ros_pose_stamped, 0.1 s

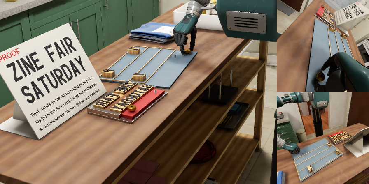R 424 -427 27, 0 0 -100, 25 97 0, 25, tips 15 19 124, 15 74 125, 6 43 75, -10 40 66, -22 39 60. Base. Camera -291 1236 664, 45 -79 -41, -88 -48 -5
pose: {position: {x: 0.4243, y: -0.4270, z: 0.0272}, orientation: {x: -0.128, y: -0.992, z: -0.002, w: 0.002}}
gripper: {position: 0.0248}
thumb: {thumb_x: 0.0150, thumb_y: 0.0192, thumb_z: 0.1245}
index: {index_x: 0.0155, index_y: 0.0745, index_z: 0.1251}
middle: {middle_x: 0.0061, middle_y: 0.0435, middle_z: 0.0746}
ring: {ring_x: -0.0099, ring_y: 0.0403, ring_z: 0.0661}
little: {little_x: -0.0216, little_y: 0.0391, little_z: 0.0597}
base: {forward: 0.0000, left: 0.0000, turn_left: 0.000}

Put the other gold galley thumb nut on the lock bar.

pose: {position: {x: 0.4242, y: -0.4272, z: 0.0269}, orientation: {x: -0.128, y: -0.992, z: -0.002, w: 0.001}}
gripper: {position: 0.0221}
thumb: {thumb_x: 0.0150, thumb_y: 0.0222, thumb_z: 0.1245}
index: {index_x: 0.0155, index_y: 0.0725, index_z: 0.1251}
middle: {middle_x: 0.0061, middle_y: 0.0435, middle_z: 0.0747}
ring: {ring_x: -0.0099, ring_y: 0.0404, ring_z: 0.0666}
little: {little_x: -0.0214, little_y: 0.0391, little_z: 0.0590}
base: {forward: 0.0000, left: -0.0002, turn_left: 0.000}
